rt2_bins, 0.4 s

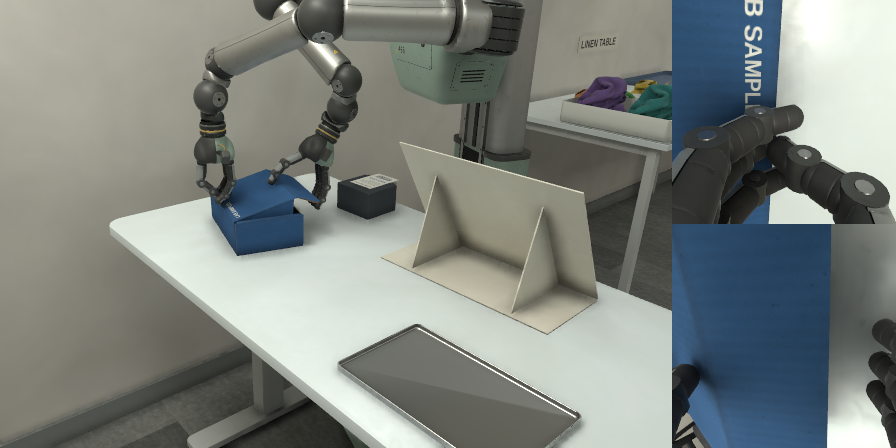R 417 -39 845, 53 3 -85, -84 -5 -53, 114, tips 0 -67 145, 23 65 147, 0 65 147, -23 65 147. L 613 -28 855, 0 0 -100, 100 6 0, 0, tips 0 -2 141, 23 3 144, 0 -12 149, -23 1 144. Base. Camera 822 1364 1361, -32 -87 -38, -94 34 2

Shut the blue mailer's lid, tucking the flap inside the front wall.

0 135 128 126 128 125 127 23 128 128 128 128 128 128 128 128 128 128 128 128 130 128 128 128 128 128 255 128 127 128 128 128 128 128 130 127 128 128 127 128 128 128
